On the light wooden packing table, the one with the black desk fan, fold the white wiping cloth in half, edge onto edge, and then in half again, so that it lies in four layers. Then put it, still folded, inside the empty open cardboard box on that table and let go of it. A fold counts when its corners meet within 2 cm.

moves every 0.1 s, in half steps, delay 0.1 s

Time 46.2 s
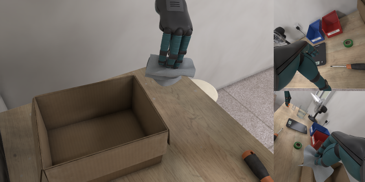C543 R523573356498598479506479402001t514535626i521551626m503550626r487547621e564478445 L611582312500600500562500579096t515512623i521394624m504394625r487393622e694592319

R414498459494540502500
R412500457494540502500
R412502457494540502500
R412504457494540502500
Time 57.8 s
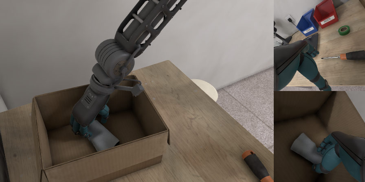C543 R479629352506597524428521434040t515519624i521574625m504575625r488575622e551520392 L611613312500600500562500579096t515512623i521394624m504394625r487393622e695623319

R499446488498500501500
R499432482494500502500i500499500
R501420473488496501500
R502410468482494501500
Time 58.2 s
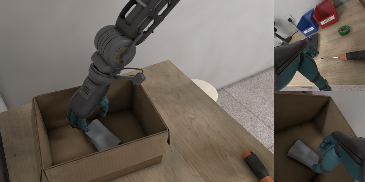C543 R479618349505597522428518433041t515519624i521575626m504575625r488575622e553514393 L611613312500600500562500579096t515512623i521394624m504394625r487393622e695623319

R504406468478492502500
R504404470478492504500
R501408475480492503500
R501414479484494500500e511480547
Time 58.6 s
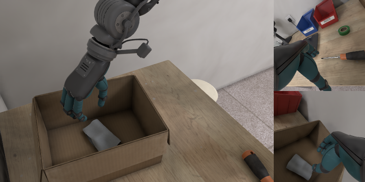C543 R479599343502600508431507428040t515519624i521574625m504575625r488575622e556506402 L611613312500600501562500579096t515512623i521394624m504394625r487393622e695623319

R500426485490496501500e508484531
R501440489
R500466494 L500500500
hold
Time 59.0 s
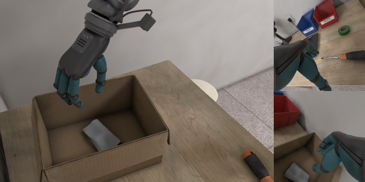C543 R480585340501600502433502426040t515519624i521574625m504575625r488575622e559501408 L611613312500600501562500579096t515512623i521394624m504394625r487393622e695623319

R500500500
hold
hold
hold
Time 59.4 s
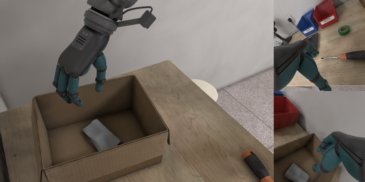C543 R480584339501600502433502426040t515519624i521574625m504575625r488575622e559501408 L611613312500600500562500579096t515512623i521394624m504394625r487393622e695623319

hold
hold
hold
hold
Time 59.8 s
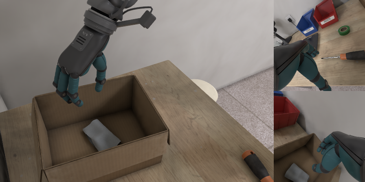C543 R480584339501600502433502426040t515519624i521574625m504575625r488575622e559501408 L611613312500600500562500579096t515512623i521394624m504394625r487393622e695623319

done
